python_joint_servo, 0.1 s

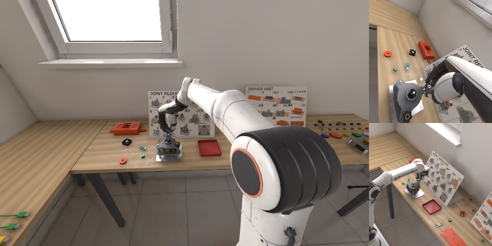R joints -11 9 92 11 58 -60, 638 209 134, 1 1 -100, 72 70 1, 15, tips 22 52 176, 33 88 177, 9 88 178, -14 61 79, -31 59 72. Torso joints 280. Base. Camera 30 153 586, 83 -4 -56, -5 -100 0
arm.servo_j([-0.196, 0.157, 1.603, 0.185, 1.006, -1.052])
arm.gripper.move(0.015)
arm.move_thumb(0.022, 0.052, 0.176)
arm.move_index(0.033, 0.088, 0.177)
arm.move_middle(0.009, 0.088, 0.178)
arm.move_ring(-0.014, 0.061, 0.079)
arm.move_little(-0.031, 0.059, 0.072)
torso.move(0.280)
base.move(0.000, 0.000, 0.000)

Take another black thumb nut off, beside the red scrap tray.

arm.servo_j([-0.196, 0.156, 1.579, 0.165, 1.037, -1.044])
arm.gripper.move(0.001)
arm.move_thumb(0.022, 0.061, 0.173)
arm.move_index(0.033, 0.085, 0.177)
arm.move_middle(0.008, 0.083, 0.176)
arm.move_ring(-0.014, 0.062, 0.079)
arm.move_little(-0.030, 0.059, 0.072)
